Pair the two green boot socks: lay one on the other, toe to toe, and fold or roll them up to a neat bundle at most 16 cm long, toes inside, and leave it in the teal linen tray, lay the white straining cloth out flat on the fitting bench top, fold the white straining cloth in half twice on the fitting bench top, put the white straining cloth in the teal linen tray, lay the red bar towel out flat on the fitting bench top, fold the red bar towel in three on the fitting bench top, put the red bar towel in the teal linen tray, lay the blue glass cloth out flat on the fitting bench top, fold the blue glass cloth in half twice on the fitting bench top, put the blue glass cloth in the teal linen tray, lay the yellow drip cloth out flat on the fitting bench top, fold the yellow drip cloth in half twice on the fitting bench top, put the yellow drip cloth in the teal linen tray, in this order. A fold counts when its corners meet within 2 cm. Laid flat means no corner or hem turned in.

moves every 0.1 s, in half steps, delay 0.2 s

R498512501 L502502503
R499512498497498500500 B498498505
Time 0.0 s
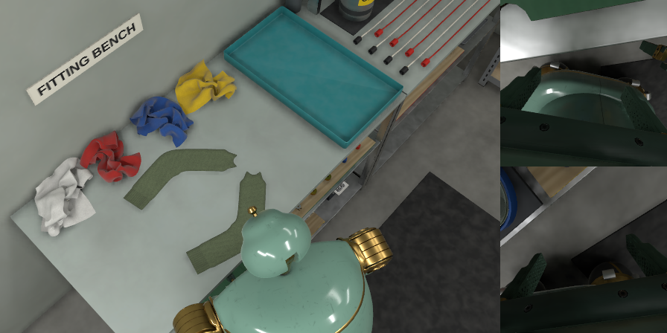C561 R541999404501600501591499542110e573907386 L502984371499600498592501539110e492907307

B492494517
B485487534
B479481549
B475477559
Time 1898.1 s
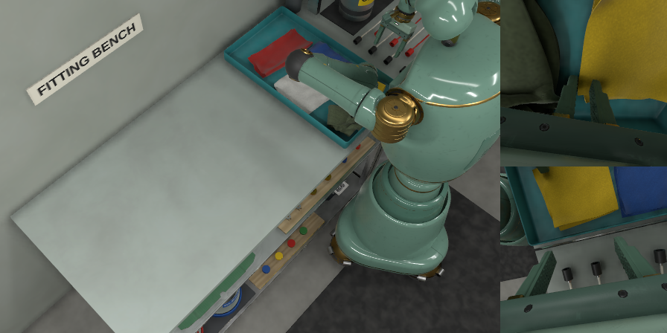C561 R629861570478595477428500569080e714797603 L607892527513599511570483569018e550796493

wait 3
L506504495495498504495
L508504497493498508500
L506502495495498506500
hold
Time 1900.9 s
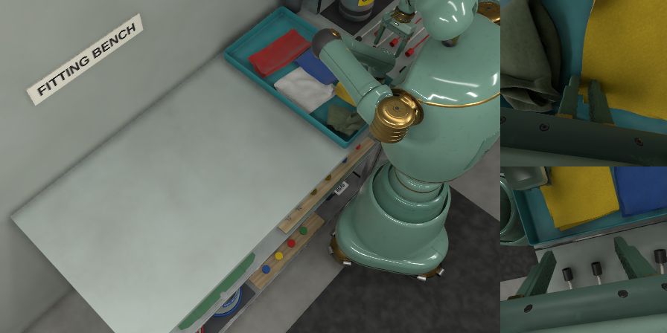C561 R629861570478595477428500569080e714797603 L607891528482596480569527567014e570792509

hold
L503506498500500500496
L503504498497500502500
L504504499496500505500
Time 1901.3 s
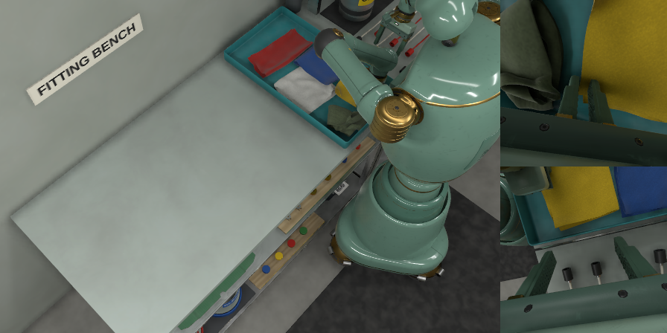C561 R629861570478595477428500569080e714797603 L607891528480595478568530567014e571792510

L506502501496500505500
L504502499500500503497
L504504499505500496500
L506506501508500491500
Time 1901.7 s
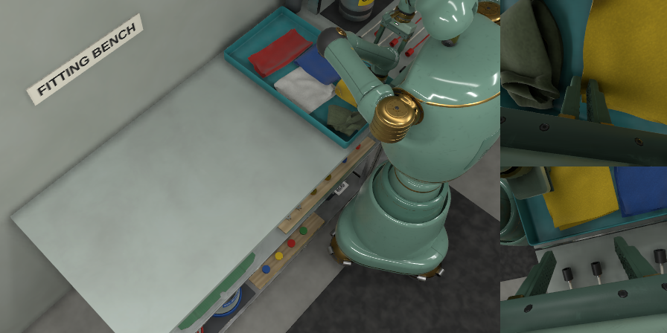C561 R629861570478595477428500569080e714797603 L607891528478594475567534566008e574792511

L506506501510500490500
L503506500511500492500
L504506499508500494500
L504504499505500496504
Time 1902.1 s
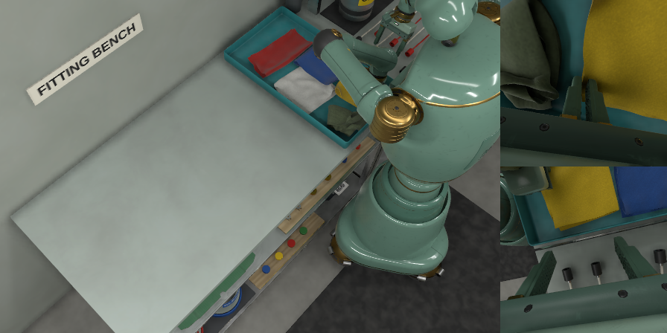C561 R629861570478595477428500569080e714797603 L607891528483596480569526568007e571792509

L504504499502500499500
L504504499500500500497
hold
hold
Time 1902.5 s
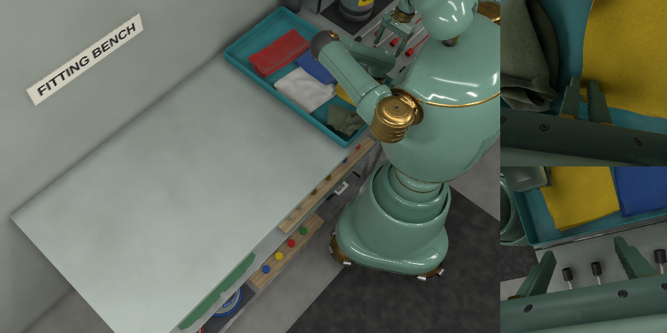C561 R629861570478595477428500569080e714797603 L607891528485597482569523568011e568793508

hold
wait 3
L504502499505500496497
L506504501510500493500
L507504500512500489505
